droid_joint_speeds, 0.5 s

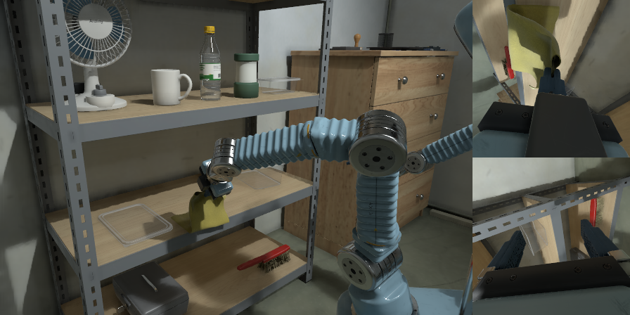R joints -63 20 -25 123 -8 -10 -91, 477 139 525, 62 62 -47, -33 -33 -88, 94. L joints 35 -28 -35 113 25 41 34, 206 620 565, 68 33 -66, 48 48 74, 3. Torso joints 24. Camera -692 465 942, 95 8 -29, 8 -100 0

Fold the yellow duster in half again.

[0.00, 0.00, 0.00, 0.00, 0.00, 0.00, 0.00, 0.00, -0.01, 0.43, -0.03, -0.25, 0.00, 0.08, 0.13, 1.00, 0.000]
